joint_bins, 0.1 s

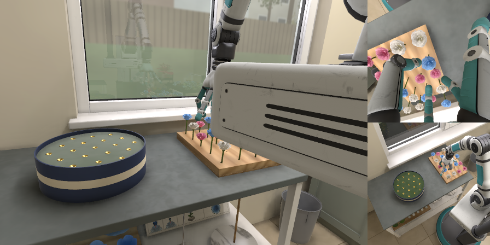R joints 20 28 119 5 31 -24, 498 -150 174, 4 3 -100, 100 0 4, 60, tips 0 -38 147, 111 -36 131, 22 31 146, -22 31 146, -111 -36 131. Torso joints 767. Base. Camera 8 370 347, 76 -59 -28, -61 -79 3

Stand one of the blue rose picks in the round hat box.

128 133 126 129 127 141 97 128 128 128 128 128 128 128 128 128 128 128 128 128 128 128 128 128 128 128
